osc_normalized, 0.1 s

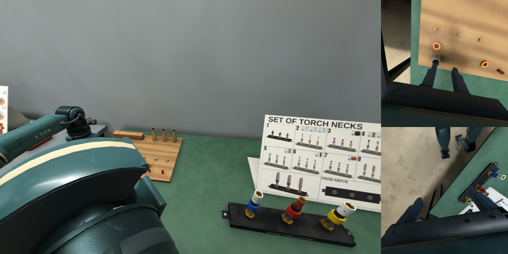R 300 -185 341, 0 0 -100, 0 100 0, 110. L 32 654 73, 0 0 -100, 66 -75 0, 36. Base. Head 50 32. Camera 87 69 489, 55 65 -53, 77 -64 0

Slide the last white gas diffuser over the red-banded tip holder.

[0.000, 0.000, 0.000, 0.000, 0.000, 0.000, -1.00, -0.024, 0.030, 0.037, 0.000, 0.000, 0.000, 0.35, 0.000, 0.000, 0.000, 0.000, 0.000]
